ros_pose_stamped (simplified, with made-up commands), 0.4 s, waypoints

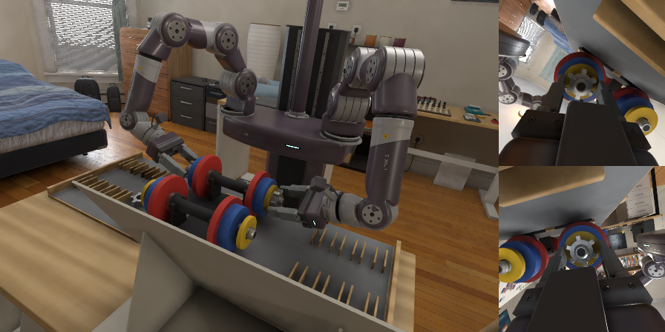R 384 -141 82, -2 90 -44, -100 0 4, 62. L 389 135 81, -14 -94 -32, 91 0 -41, 57. Base. Camera 979 330 455, -81 -39 -43, -47 88 9
right_pose: {position: {x: 0.3836, y: -0.1414, z: 0.0815}, orientation: {x: -0.592, y: 0.606, z: 0.387, w: 0.363}}
right_gripper: {position: 0.0621}
left_pose: {position: {x: 0.3890, y: 0.1355, z: 0.0807}, orientation: {x: 0.483, y: 0.652, z: -0.515, w: 0.275}}
left_gripper: {position: 0.0573}
base: {forward: 0.0000, left: 0.0000, turn_left: 0.000}

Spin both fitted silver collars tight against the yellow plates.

right_pose: {position: {x: 0.3839, y: -0.1417, z: 0.0810}, orientation: {x: -0.612, y: 0.587, z: 0.356, w: 0.394}}
left_pose: {position: {x: 0.3894, y: 0.1352, z: 0.0804}, orientation: {x: 0.484, y: 0.651, z: -0.514, w: 0.277}}
base: {forward: -0.0004, left: 0.0003, turn_left: 0.000}
